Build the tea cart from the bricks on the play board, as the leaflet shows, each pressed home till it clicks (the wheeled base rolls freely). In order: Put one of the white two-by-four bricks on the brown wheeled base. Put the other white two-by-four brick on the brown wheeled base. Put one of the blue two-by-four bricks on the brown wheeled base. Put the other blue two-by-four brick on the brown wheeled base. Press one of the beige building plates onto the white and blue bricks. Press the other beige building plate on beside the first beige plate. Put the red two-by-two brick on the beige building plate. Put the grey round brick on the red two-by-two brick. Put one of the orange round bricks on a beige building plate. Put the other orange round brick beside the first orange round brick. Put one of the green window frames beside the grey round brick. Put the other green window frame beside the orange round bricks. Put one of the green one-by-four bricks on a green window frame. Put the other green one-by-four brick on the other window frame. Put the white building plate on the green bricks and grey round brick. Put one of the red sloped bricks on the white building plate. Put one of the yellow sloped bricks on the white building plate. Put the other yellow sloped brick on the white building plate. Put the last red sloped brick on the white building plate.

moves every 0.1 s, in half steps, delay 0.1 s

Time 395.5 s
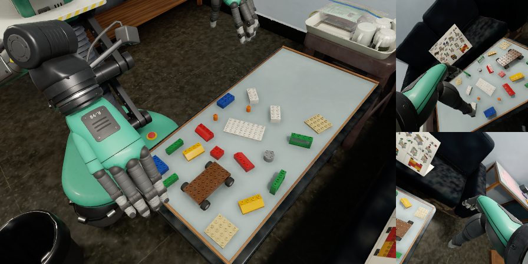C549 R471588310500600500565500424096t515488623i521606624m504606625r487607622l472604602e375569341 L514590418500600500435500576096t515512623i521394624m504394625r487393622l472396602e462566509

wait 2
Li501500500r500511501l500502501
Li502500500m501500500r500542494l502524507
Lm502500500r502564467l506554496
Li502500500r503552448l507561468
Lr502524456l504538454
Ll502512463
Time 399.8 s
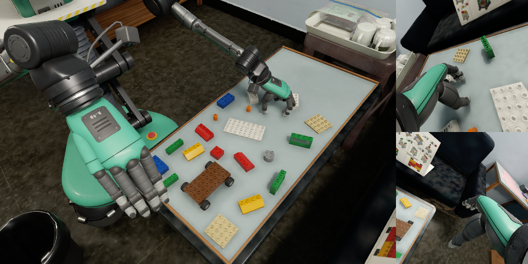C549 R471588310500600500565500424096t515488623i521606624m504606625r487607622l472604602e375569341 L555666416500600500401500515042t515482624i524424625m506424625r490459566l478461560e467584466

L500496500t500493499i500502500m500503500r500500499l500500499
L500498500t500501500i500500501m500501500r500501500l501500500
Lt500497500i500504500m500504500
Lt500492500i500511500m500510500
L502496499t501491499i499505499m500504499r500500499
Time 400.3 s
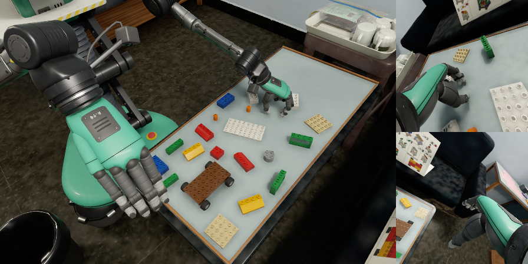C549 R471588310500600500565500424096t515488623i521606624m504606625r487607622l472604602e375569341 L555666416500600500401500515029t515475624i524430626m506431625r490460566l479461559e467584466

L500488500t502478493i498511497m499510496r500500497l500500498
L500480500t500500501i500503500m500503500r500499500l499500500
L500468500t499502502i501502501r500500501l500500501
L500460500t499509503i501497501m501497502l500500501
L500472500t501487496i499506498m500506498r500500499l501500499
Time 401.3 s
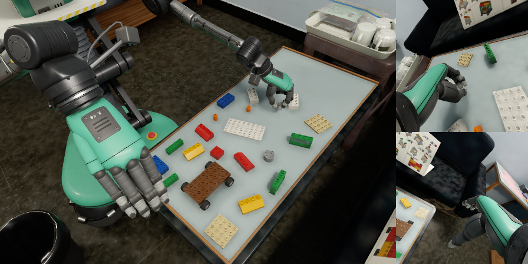C549 R471588310500600500565500424096t515488623i521606624m504606625r487607622l472604602e375569341 L555659416500600500401500515001t516459623i523444624m506443624r490460565l479461559e466584469

L517478515500502500500t500506501i500496501m500496501
L540476533500504500500t500507500i500494500m500493500
L559482548500506500500t500503500i500497500m500497500
L568486550500508500500t500507500i500494500m500494500
L562492543500508500500t500503500i500497500m500498500
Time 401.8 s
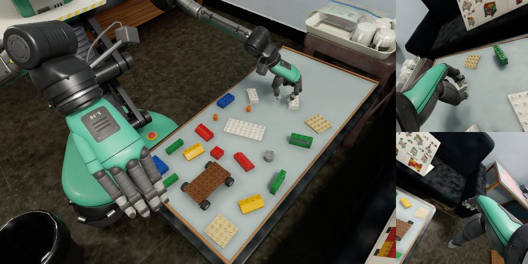C549 R471588310500600500565500424096t515488623i521606624m504606625r487607622l472604602e375569341 L563654423500600500402500519018t515469624i524437625m506436625r490460566l479461560e472582473

L544498532t500508500i500492500m500492500
L525504519500502500500t500511500i500489500m500489500
L511504509t500511500i500489500m500489500
L503502503
hold
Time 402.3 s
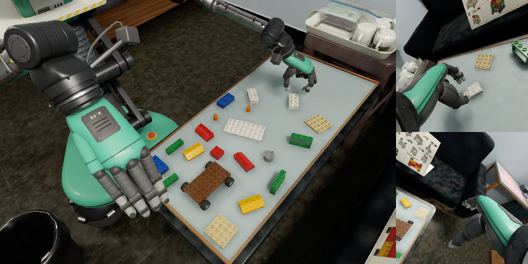C549 R471588310500600500565500424096t515488623i521606624m504606625r487607622l472604602e375569341 L573654430500600500403500523041t515481624i524425625m506425625r490460566l479461560e480578475

hold
L499522498
L499544498
L498550501
L499544503
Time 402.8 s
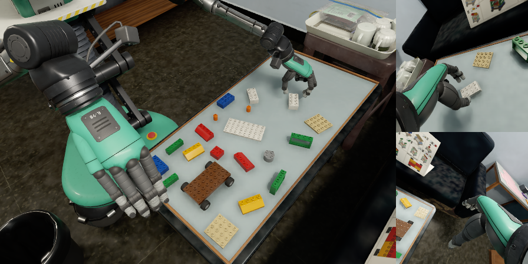C549 R471588310500600500565500424096t515488623i521606624m504606625r487607622l472604602e375569341 L574659430500600500403500523047t515484624i524422625m506422625r490460566l479461560e481578472

L499530503
L500518500t500497500i500503500m500503500
L500510500t500494500i500505500m500505500
L500504500t500492500i500507500m500507500
Lt500491500i500510500m500507500
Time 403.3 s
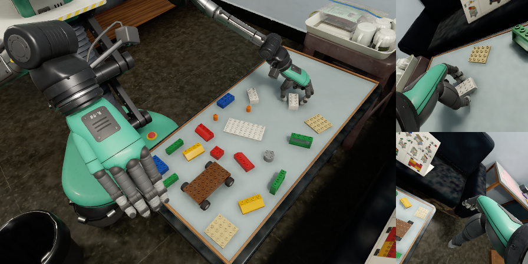C549 R471588310500600500565500424096t515488623i521606624m504606625r487607622l472604602e375569341 L574667430500600500403500523042t515482624i524424625m506425625r490460566l479461560e483577467

L500498500t501494499i500503500m500503499r500500499l500500499
Lt500501500i500501500m500501500r499500500l501500500
Lt500497500i500505500m500506500
Lt500491501i500511500m500511501
L500496500t500490500
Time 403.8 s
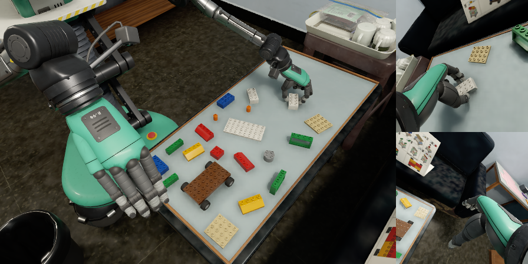C549 R471588310500600500565500424096t515488623i521606624m504606625r487607622l472604602e375569341 L574667430500600500403500523030t515476624i524431625m506431625r490460566l479461560e483577467

L500492500t501485496i499508498m500507497r501500498l500500499
L500484500t503467487i497516494m499516492r501500497l500500497
L502468499t504461483i497520492m499519490l501500497
L500460500t505461483i497521492m498521491r500500497
L500472500t505460482i496522492m498521490r500500497l501499497
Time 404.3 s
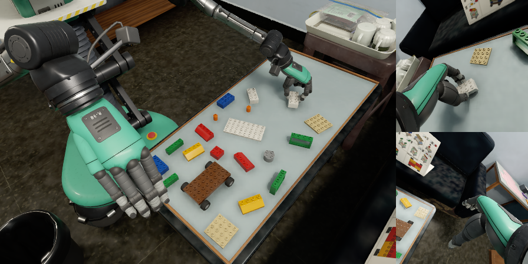C549 R471588310500600500565500424096t515488623i521606624m504606625r487607622l472604602e375569341 L574663430500600500403500523021t514472625i524437626m507436626r490460564l479461557e482578470

Li495521492
Lt506460483i496520493m500520491r500500497l500500498
Lt506462484m500519491r500500497l500500498
L499496496t505464486i499519493m500518492l500500498
L490484488500502500500t504465487i499519493m500517493r500499497l500499498
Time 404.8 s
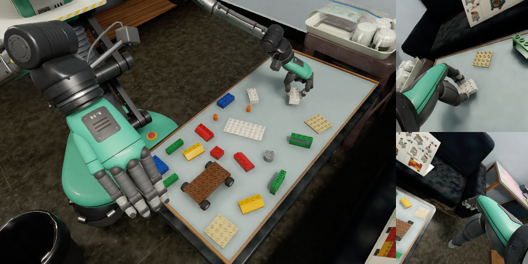C549 R471588310500600500565500424096t515488623i521606624m504606625r487607622l472604602e375569341 L574659430500600500403500523023t515474625i522436626m505436626r490460560l479461554e481578472

L478476478498504501500t503466487i498518493m499516493e487502519
L457480457498508501500t503467488i497517494l500499499
L438488438500512500500t503468489m499515494r499499499l500499499
L424492419500516500500t503467488m500516493
L418492408500516500500t503465488r499499499l500499499
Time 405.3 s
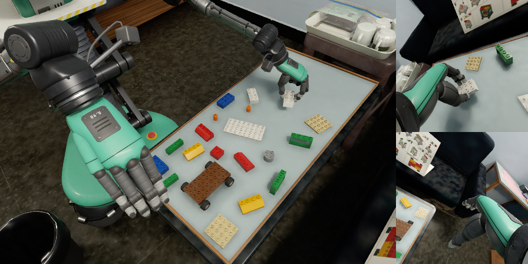C549 R471588310500600500565500424096t515488623i521606624m504606625r487607622l472604602e375569341 L565655421500600500404500528025t515476625i524436626m506435626r490459557l479459552e476580474

L416496407500516500500r500498499
L417498409498518501500t504463487i497518494m498517493
L415500411499518503500
L413502412501516502500
L415500410500516500500t505464487
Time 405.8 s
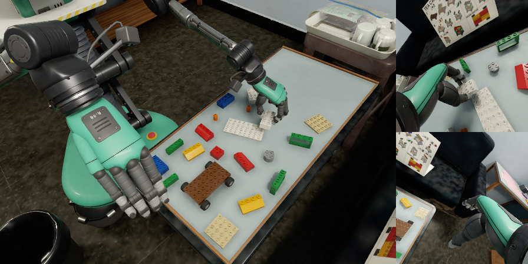C549 R471588310500600500565500424096t515488623i521606624m504606625r487607622l472604602e375569341 L543654396500600499410500543025t514476626i525436626m507435627r490457556l478458551e466584468

L415498405498518501500e493504473
L415492405498518501500e510500478
L415492410500518500500e515498474
L412492406498516501500e519496467
L413494410498516501500e523494461
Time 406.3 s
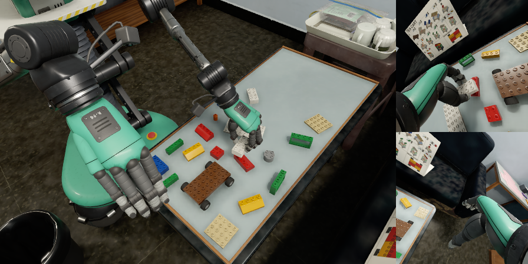C549 R471588310500600500565500424096t515488623i521606624m504606625r487607622l472604602e375569341 L519653371500600499418500557025t514476626i525436626m507435627r490457556l478458551e463586460

L421496416501516502500e523492455
L433498427501514502500e527488454
L449502445498510501500e524488463
L466506465498508501500e508492472
L481508479e498498482
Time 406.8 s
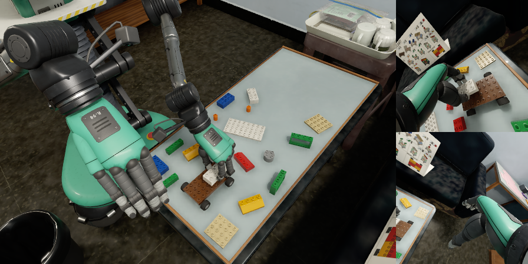C549 R471588310500600500565500424096t515488623i521606624m504606625r487607622l472604602e375569341 L500653350500600499426501567025t514476626i525436626m506435627r490457556l478458551e470583449

L491508490
hold
hold
hold
hold
L502504499500502500500
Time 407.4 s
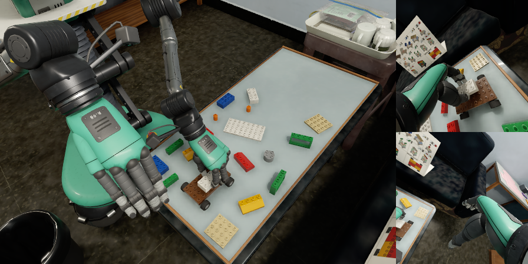C549 R471588310500600500565500424096t515488623i521606624m504606625r487607622l472604602e375569341 L497654347499600499427501568025t514476626i525436626m506435627r490457556l478458551e469583446

L502510499502504499500
L501510497
L501506497
L501504497
L501504497
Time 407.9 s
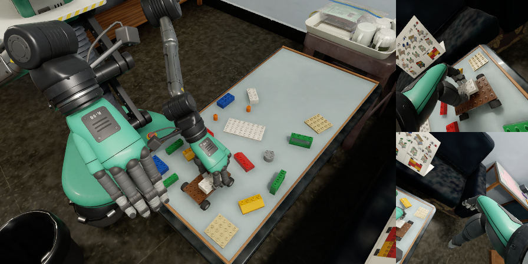C549 R471588310500600500565500424096t515488623i521606624m504606625r487607622l472604602e375569341 L498656347500600499428500570025t514476626i525436626m506435627r490457556l478458551e469583445

hold
L501502497
L503502497
hold
hold
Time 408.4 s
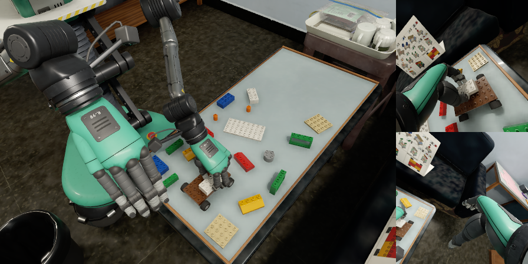C549 R471588310500600500565500424096t515488623i521606624m504606625r487607622l472604602e375569341 L498657346499600499428500570025t514476626i525436626m506435627r490457556l478458551e469582444

L501504502
hold
Lt506463487
hold
hold
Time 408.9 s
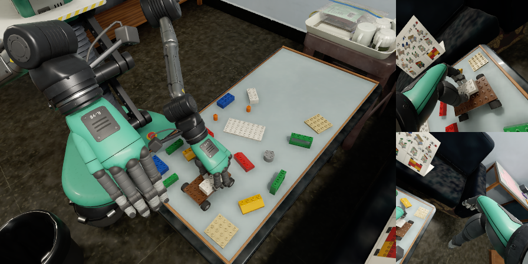C549 R471588310500600500565500424096t515488623i521606624m504606625r487607622l472604602e375569341 L498657346500600499428500570025t515476626i525436626m506435627r490457556l478458551e469582444

hold
L501510502
L503518501
L503522501500500500500
L503524503
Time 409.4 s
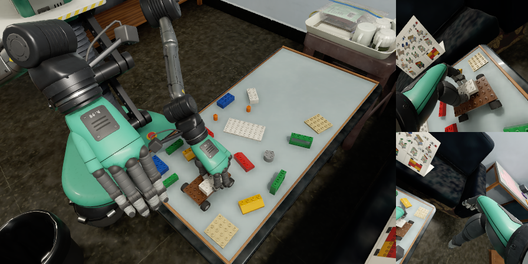C549 R470588310500600500565500424096t515488623i521606624m504606625r487607622l472604602e375569341 L498657346500600499428501570025t515477626i525437626m506436626r490457556l478458551e469582444

Lt504463487m499516493
hold
hold
Lt504461486m499516493
hold
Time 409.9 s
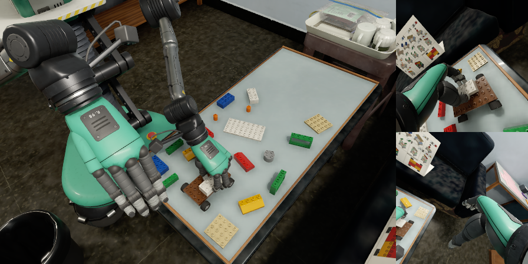C549 R470588310500600500565500424096t515488623i521606624m504606625r487607622l472604602e375569341 L498658346499600499429501570025t514477626i525437626m506437626r490457556l478458551e469582443

hold
L501512504
L501506504t503469491i497513496m499513495
L501504504t501489498i499505498m500505498
Lt500501500i501500500m500500499
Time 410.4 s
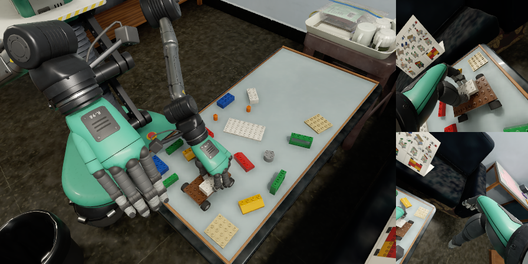C549 R471588310500600500565500424096t515488623i521606624m504606625r487607622l472604602e375569341 L498658346499600499428500570026t514477626i524437626m506436626r490457556l478458551e469582444

R500498500 L499504503t500502500i501499500m500499500
Lt500502500i500498500m500499500
Lt500502500i499498500m500498500
Lt500504499i499494499m500495499r500501501l500501501
Lt501506499i500488499m500489499r500501502
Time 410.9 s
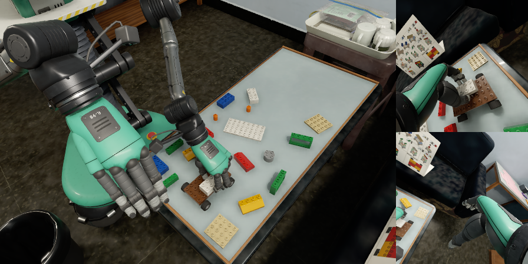C549 R471588310500600500565500424096t515488623i521606624m504606625r487607622l472604602e375569341 L498659346500600499428500570032t514481626i524434626m506433626r490457556l478458551e469582444

Li500489499m500489499r500502506l501502505
Lt501502499m500493500r500501504l501501504
Lt500499499i499498500r500503504l501501506
Lr500501505
Lt500499500l500501504
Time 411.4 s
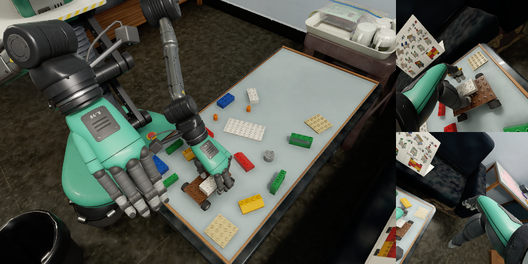C549 R471588310500600500565500424096t515488623i521606624m504606625r487607622l472604602e375569341 L498659346500600499428500570047t515485624i524422625m506422625r490460562l479460557e469582444

Lr500499503l500500502
Ll500500501
L499498498r500500501
hold
L500496500
L500490500
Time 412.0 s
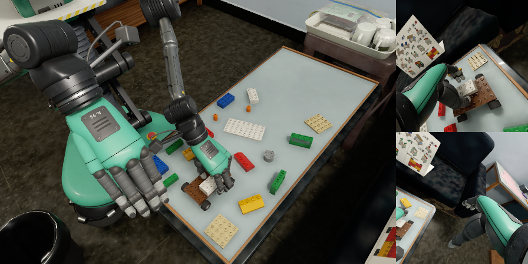C549 R471588310500600500565500424096t515488623i521606624m504606625r487607622l472604602e375569341 L498658346500600499428500570047t515484624i524422625m506422625r490460566l479461560e469582444

L501474502
L503458510500502500500t500503500i500497500m500497500
L518458538500508500500t500505500i500495500m500495500
L535468571500516500500t500503500i500497500m500498500
L545484597500522500500t500507500i500494500m500494500e554480605
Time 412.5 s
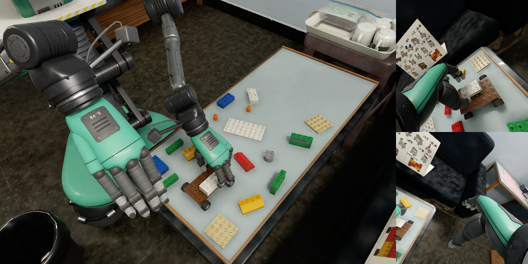C549 R471588310500600500565500424096t515488623i521606624m504606625r487607622l472604602e375569341 L500651349500600499430501572051t515486624i524420625m506420625r490460566l479461560e471583450

L548496611500524500500t500502500i500498500m500498500e560466611
L548504617501526502500t500507500i500493500m500493500
L546508618501526502500t500509500i500491500m500491500
L550508616500526500500
L553506615500524500500
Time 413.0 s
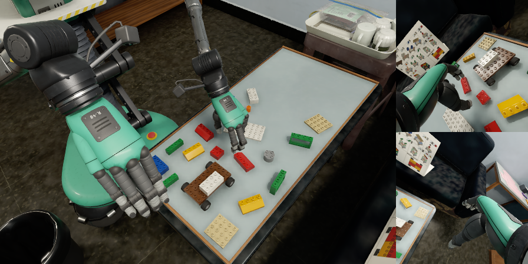C549 R471588310500600500565500424096t515488623i521606624m504606625r487607622l472604602e375569341 L512649378500600499448501585068t515494624i524411625m506412625r490460566l479461560e486573479

L554502611501524502500
L550500606503524501500
L543500589503520501500
L531504572501516502500
L526504561500514500500
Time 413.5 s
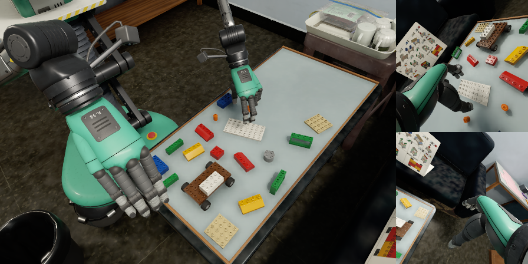C549 R471588310500600500565500424096t515488623i521606624m504606625r487607622l472604602e375569341 L525650406500600500468500595077t515499624i524407625m506407625r490460566l479461560e499551494

L523504558500512500500
L519502546501510502500
L520502538500506500500
L514502531500506500500
L512502532501508502500
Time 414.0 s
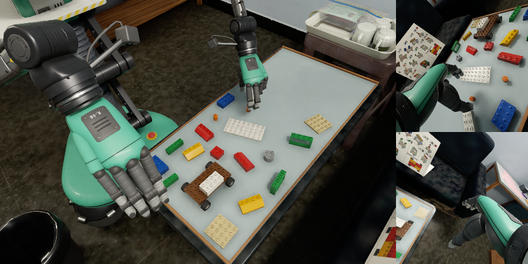C549 R471588310500600500565500424096t515488623i521606624m504606625r487607622l472604602e375569341 L531651420500600500477500597077t515499624i524407625m506407625r490460566l479461560e506540495

L512502530501508502500
L514502531500506500500e491504511
L514502531500506500500
L520502542500510500500
L526506561500514500500
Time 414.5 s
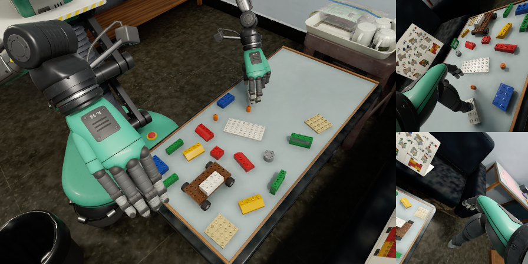C549 R471588310500600500565500424096t515488623i521606624m504606625r487607622l472604602e375569341 L535652429500600500483500599077t515499624i524407625m506407625r490460566l479461560e502541499

L526510561500514500500
L515514541500510500500
L507512521
L502506508
hold
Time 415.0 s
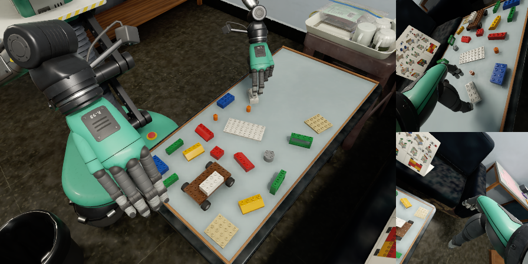C549 R471588310500600500565500424096t515488623i521606624m504606625r487607622l472604602e375569341 L539654441499600500493500600077t515499624i524407625m506407625r490460566l479461560e498545502

hold
L500502500
L500520500499502498500
L498540501
L497548499
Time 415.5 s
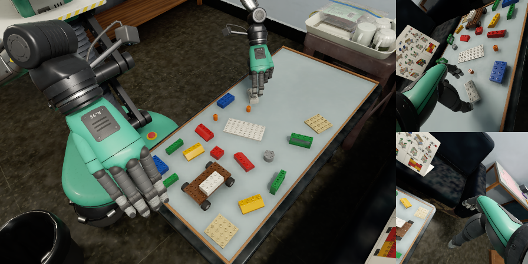C549 R471588310500600500565500424096t515488623i521606624m504606625r487607622l472604602e375569341 L539658441500600500493500600077t515499624i524407625m506407625r490460566l479461560e497547501

L497542499
L497532499
L498520501t500496500i500503500m500503500
L500510500t500494500i500505500m500505500
Li500508500m500507500
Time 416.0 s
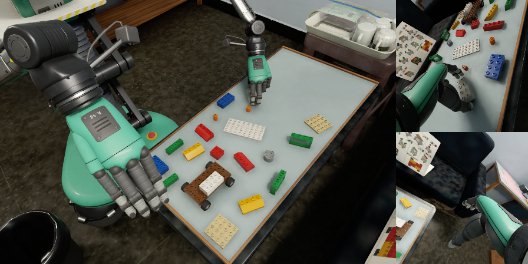C549 R471588310500600500565500424096t515488623i521606624m504606625r487607622l472604602e375569341 L539667441500600500494500600074t515498624i524408625m506408625r490460566l479461560e494557496

Lt500495500
L500498500t500493500i500507500m500507500
Lt500488500i500510500m500510500
Lt500493500i500504500m500503500
L498498501t501478497i499511499m500510498r500500498l501500498
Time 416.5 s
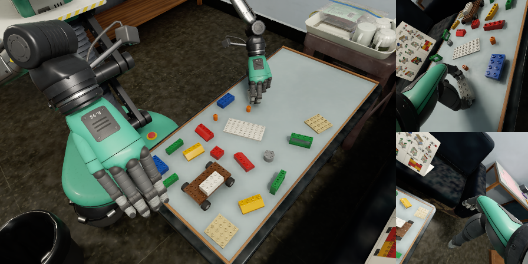C549 R471588310500600500565500424096t515488623i521606624m504606625r487607622l472604602e375569341 L539666440500600500494500600056t515489624i524419625m506418626r490460566l478461560e494557496

L498498501t503464491i499518497m499517495r500500497
L500492500t503461490i498521497m499520495l501500497
L501482502t503461489i498522496m499520495r500500497
L503466501r500500497l501500497
L503460503r500500497
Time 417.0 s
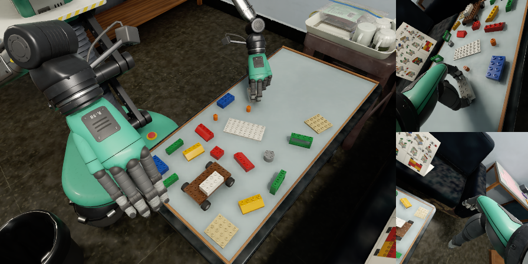C549 R471588310500600500565500424096t515488623i521606624m504606625r487607622l472604602e375569341 L539664441500600500493500600052t515487624i523420625m506419625r490460563l479461556e494555497

L501472502r500500497l500500498
Lt503461489i499521496r500500497l500500498
hold
Lt503462490i499519497m500518496r500499498l500499498
L499496498t503462490
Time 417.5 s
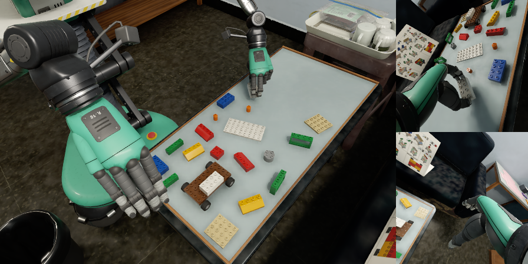C549 R471588310500600500565500424096t515488623i521606624m504606625r487607622l472604602e375569341 L539659441500600500493500600054t515489625i524419625m506419625r491460558l479461553e496550500

L494484487500504500500m500518496
L485474471500508500500t503460490r499499499l500499499
L469478443501516502500t504458489i498521497m499520495
L455488418501524502500i498521496r499499499
L445490400500528500500t504457488i498522496r500499499l500499499e520510464
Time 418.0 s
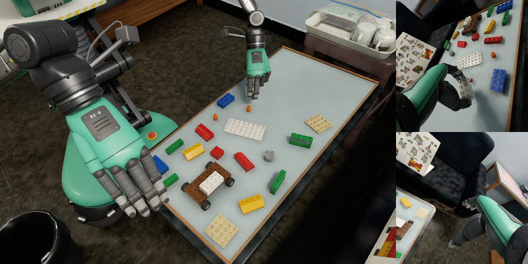C549 R471588310500600500565500424096t515488623i521606624m504606625r487607622l472604602e375569341 L534655432500600500503500600056t515490624i524418626m506418626r490459557l479459551e498547500

L442486390500530500500r500498499e522514455
L438486385500532500500
L436488384498532501500
L436488384498532501500
L438488383500532500500
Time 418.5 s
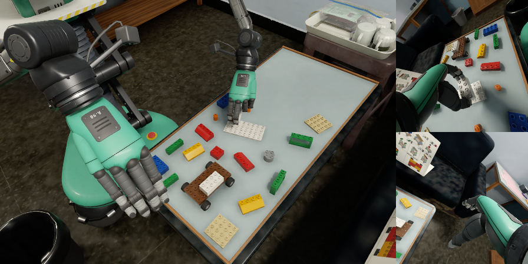C549 R471588310500600500565500424096t515488623i521606624m504606625r487607622l472604602e375569341 L518652402500600500531500595057t515490624i524418626m506418626r490457556l478458551e502553487

L438490383501532502500
L438492385501530502500e497532404
L440494389500530500500e493526397
L443492392498530501500e486522395
L446490402498528501500
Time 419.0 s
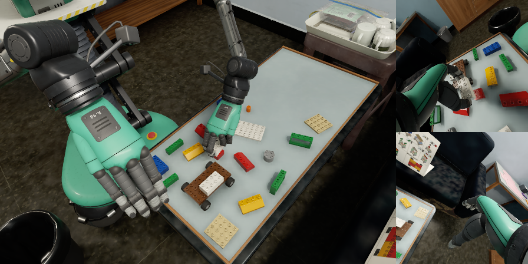C549 R471588310500600500565500424096t515488623i521606624m504606625r487607622l472604602e375569341 L502651371499600501558500582057t515490624i524418626m506418626r490457556l478458551e501563463

L453486416500526500500
L465492438499520498500
L476500457499512498500
L485508478500506500500
L493508492
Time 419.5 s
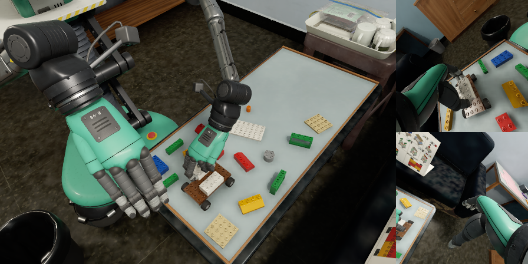C549 R471588310500600500565500424096t515488623i521606624m504606625r487607622l472604602e375569341 L492649353499600501572500570057t515490624i524418626m506418626r490457556l478458551e496565441

L497506499
hold
hold
hold
L501504504499500498500
L500510506
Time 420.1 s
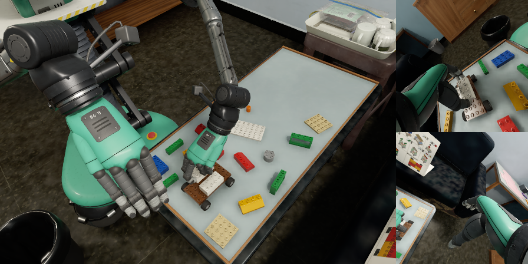C549 R471588310500600500565500424096t515488623i521606624m504606625r487607622l472604602e375569341 L491650352499600500572500570057t515490624i524418626m506418626r490457556l478458551e495566439

L499516504
L500520500
L501522497
L501518497
L499512498
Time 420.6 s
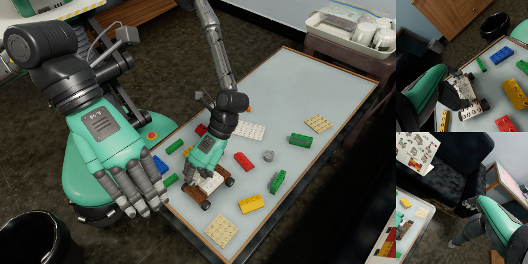C549 R471588310500600500565500424096t515488623i521606624m504606625r487607622l472604602e375569341 L492656353500600501572500570057t515490624i524418626m506418626r490457556l478458551e493567437

L499506498
L500504500
L500502500
L500502500
L501502497
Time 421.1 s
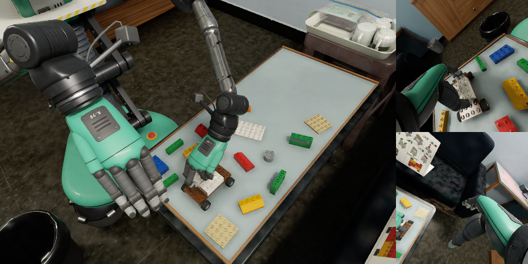C549 R471588310500600500565500424096t515488623i521606624m504606625r487607622l472604602e375569341 L492657352500600500572500570057t515490624i524418626m506418626r490457556l478458551e491568436

L503502497
hold
hold
L501502502
hold
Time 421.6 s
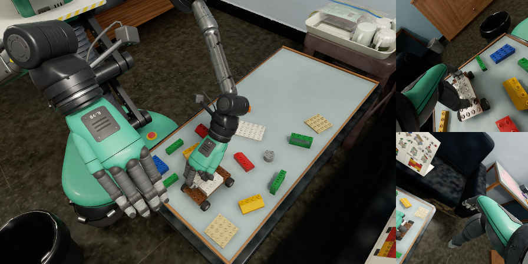C549 R471588310500600500565500424096t515488623i521606624m504606625r487607622l472604602e375569341 L492657352500600500572500569057t515490624i524418626m506418626r490457556l478458551e491568435

L499502503
hold
hold
hold
L499508503
L498512501
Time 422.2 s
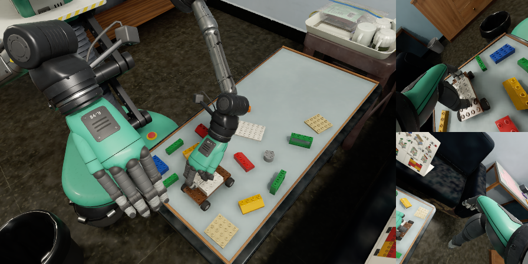C549 R471588310500600500565500424096t515488623i521606624m504606625r487607622l472604602e375569341 L492657352500600500572500570057t515490624i524418626m506418626r490457556l478458551e491568435

L501516502
L503522503
L503524503
L503524503
L504522505
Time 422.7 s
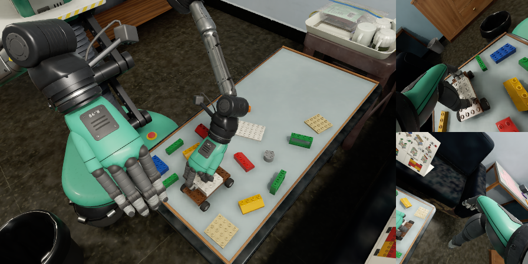C549 R470588310500600500565500424096t515488623i521606624m504606625r487607622l472604602e375569341 L492658351499600500572501570057t516490624i524418625m506418625r490457556l478458551e490568433

hold
hold
hold
L504522507496500501500
L507522508493500504500
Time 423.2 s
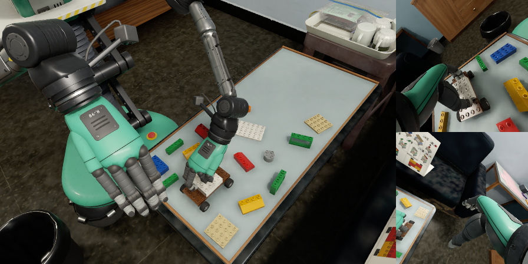C549 R470588311500600500565500424096t515488623i521606624m504606625r487607622l472604602e375569341 L491658351499600500572501569057t516490624i524418625m506418625r490457556l478458551e489568433

L507522508495500506500
hold
L502520506503500497500
L501518504508500491500
L501518504512500490500
